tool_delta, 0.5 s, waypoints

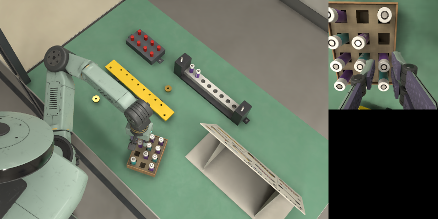R -47 1288 484, 0 100 0, -95 0 32, 25. Base. Camera 1367, 3 90 43, 100 -3 0

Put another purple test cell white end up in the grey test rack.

R500501511500500500487 B500500500
